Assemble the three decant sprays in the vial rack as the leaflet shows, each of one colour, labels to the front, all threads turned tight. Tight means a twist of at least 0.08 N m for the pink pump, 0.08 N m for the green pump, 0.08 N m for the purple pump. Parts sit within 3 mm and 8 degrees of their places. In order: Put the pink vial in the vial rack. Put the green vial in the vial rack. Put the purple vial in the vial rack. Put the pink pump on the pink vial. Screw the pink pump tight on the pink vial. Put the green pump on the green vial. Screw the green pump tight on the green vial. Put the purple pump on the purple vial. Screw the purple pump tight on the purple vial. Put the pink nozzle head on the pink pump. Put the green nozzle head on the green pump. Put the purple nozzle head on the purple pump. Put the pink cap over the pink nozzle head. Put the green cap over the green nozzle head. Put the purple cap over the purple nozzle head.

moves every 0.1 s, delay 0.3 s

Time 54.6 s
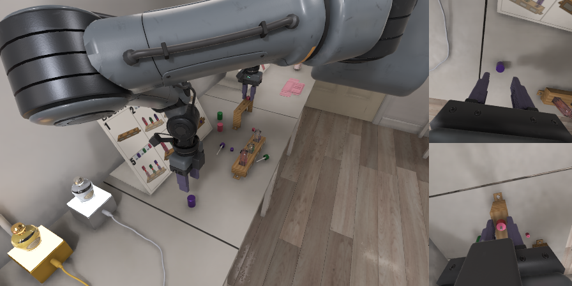C540 R541638499502600499588498452024e594525525 L483635365501600500547500588046e464523306

R500500500500500500496
hold
R500500500500500500496
R500500500500500500505
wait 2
R500497500
R499493500
R499489500
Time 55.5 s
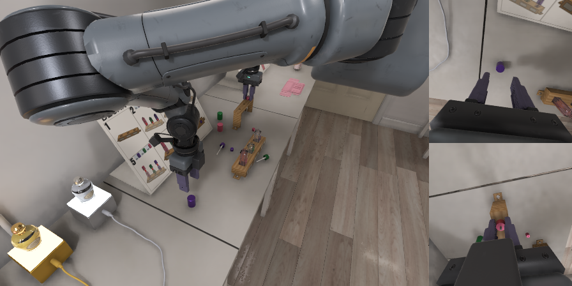C540 R541638499502600499588498452019e594525525 L483635365501600500547500588046e464523306

R500485500
R500481500
R500477501
R500473500
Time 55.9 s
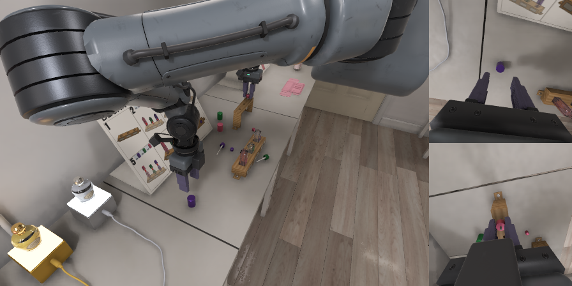C540 R541635499502600500588498452019e595523525 L483635365501600500547500588046e464523306

R499470499
R500469498500499500500
R499469495500497500500
R498477485500493499500e493489501
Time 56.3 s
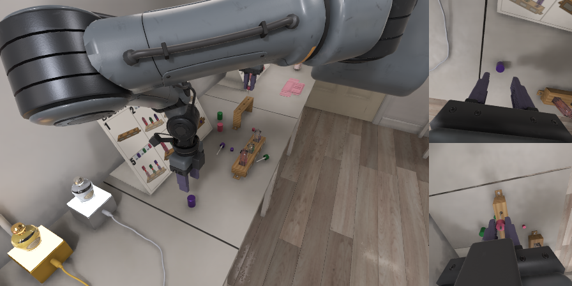C540 R541624499501600500588499452019e598519526 L483635365501600500547500588046e464523306

R495486475500488499500e482491499
R494494468500485500500
R496498466500484500500
R495499466500484500500
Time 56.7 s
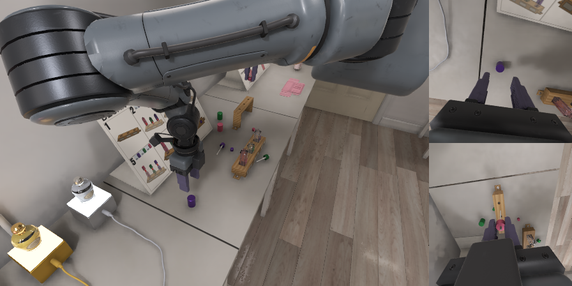C540 R540612494502600500591498459019e600515526 L483635366501600500547500588046e464523306

R494499467499485500500
R495499467499485500500
R495499468500484500500
R495500468500484500500e466499490
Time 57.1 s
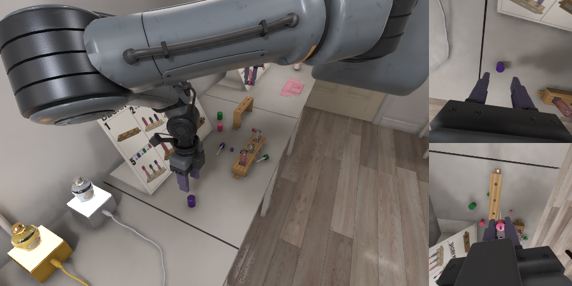C540 R538611479502600500598498482019e589514525 L483635365501600500547500588046e464523307

R495500468500484500500e466498488
R495500468500484500500
R495500467499484500500
R496500466499484500500e463493479
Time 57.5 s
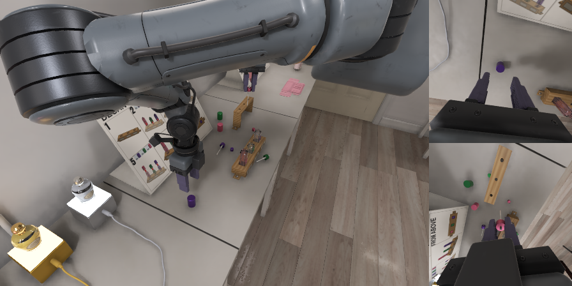C540 R535611465502600501600498506019e575514522 L483635365501600500547500588046e464523307

R496499466500484500500e460486475
R495499467500485500500
R494499467500485500500
R494500467500484500500
